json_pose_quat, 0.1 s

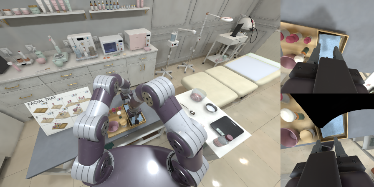R 377 50 125, 10 5 -99, 41 -91 0, 44. L 535 119 123, 8 4 -100, 41 -91 0, 44. Base. Head 0 48. Camera 22 2 803, 67 0 -75, 0 -100 0
{"right": {"position": [0.377, 0.050, 0.125], "rotation": [0.014, -0.976, -0.210, -0.055], "gripper": 0.044}, "left": {"position": [0.535, 0.119, 0.123], "rotation": [0.010, -0.977, -0.208, -0.042], "gripper": 0.044}, "base": [0.000, 0.000, 0.000], "head": [0.002, 0.839]}

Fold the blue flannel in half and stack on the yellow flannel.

{"right": {"position": [0.374, 0.025, 0.165], "rotation": [0.015, -0.975, -0.210, -0.068], "gripper": 0.050}, "left": {"position": [0.532, 0.095, 0.163], "rotation": [0.013, -0.977, -0.208, -0.047], "gripper": 0.050}}
